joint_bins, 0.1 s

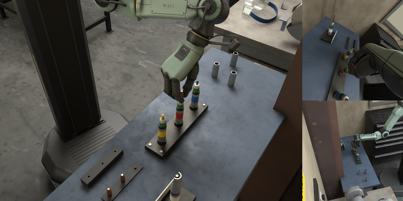R joints -23 27 75 -32 -112 105, 613 111 154, 2 7 -100, -3 -100 -7, 1, tips 19 46 149, 31 68 150, 7 63 149, -13 52 67. Torso joints 844. Base. Camera 1077 -351 767, -57 43 -70, 60 80 0

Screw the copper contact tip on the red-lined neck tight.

128 121 139 126 134 113 4 128 128 128 128 129 128 128 129 128 128 128 128 128 128 128 128
